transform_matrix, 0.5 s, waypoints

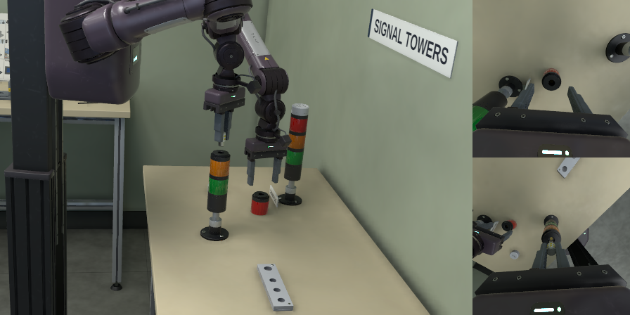R 359 -14 1035, 0 0 -100, -56 -83 0, 16. L 481 151 861, 0 -1 -100, -90 -44 0, 68. Base. Camera 382 -1548 1538, 1 94 -34, 100 2 8
right matrix: 0.829 -0.559 -0.003 0.359 -0.559 -0.829 0.000 -0.014 -0.003 0.002 -1.000 1.035; gripper: 0.016
left matrix: 0.440 -0.898 0.000 0.481 -0.898 -0.440 -0.006 0.151 0.006 0.003 -1.000 0.861; gripper: 0.068
base: 0.000 0.000 0.000

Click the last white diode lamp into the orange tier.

right matrix: 0.829 -0.559 -0.003 0.359 -0.559 -0.829 0.002 -0.014 -0.004 0.001 -1.000 1.020; gripper: 0.000
